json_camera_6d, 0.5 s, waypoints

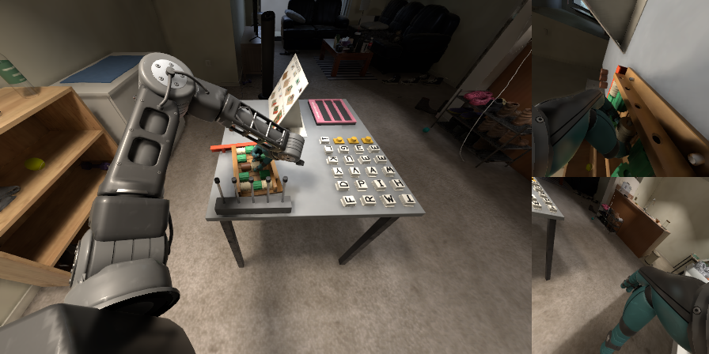R 409 470 111, 0 66 75, 89 -34 30, 96, tips 15 -12 123, 21 106 124, 4 106 125, -13 107 122. L -44 -51 734, -60 59 54, 18 76 -63, 23, tips 14 -20 124, 15 -73 126, 6 -43 74, -10 -41 66. Base. Head 63 49. Camera 555, 0 -66 -75
{"right": {"position": [0.409, 0.470, 0.111], "rotation": [-0.454, -0.670, 0.588, 0.891, -0.341, 0.300], "gripper": 0.096, "thumb": [0.015, -0.012, 0.123], "index": [0.021, 0.106, 0.124], "middle": [0.004, 0.106, 0.125], "ring": [-0.013, 0.107, 0.122]}, "left": {"position": [-0.044, -0.051, 0.734], "rotation": [0.781, 0.275, 0.560, 0.182, 0.758, -0.626], "gripper": 0.023, "thumb": [0.014, -0.020, 0.124], "index": [0.015, -0.073, 0.126], "middle": [0.006, -0.043, 0.074], "ring": [-0.010, -0.041, 0.066]}, "base": [0.000, 0.000, 0.000], "head": [1.100, 0.850]}

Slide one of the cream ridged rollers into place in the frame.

{"right": {"position": [0.409, 0.470, 0.110], "rotation": [-0.454, -0.670, 0.588, 0.891, -0.341, 0.300], "gripper": 0.096, "thumb": [0.015, -0.012, 0.123], "index": [0.021, 0.106, 0.124], "middle": [0.004, 0.106, 0.125], "ring": [-0.013, 0.107, 0.122]}, "left": {"position": [-0.044, -0.051, 0.734], "rotation": [0.781, 0.276, 0.560, 0.181, 0.758, -0.627], "gripper": 0.004, "thumb": [0.015, -0.028, 0.123], "index": [0.016, -0.064, 0.125], "middle": [0.006, -0.043, 0.074], "ring": [-0.010, -0.040, 0.065]}, "base": [0.000, 0.000, 0.000], "head": [1.098, 0.851]}
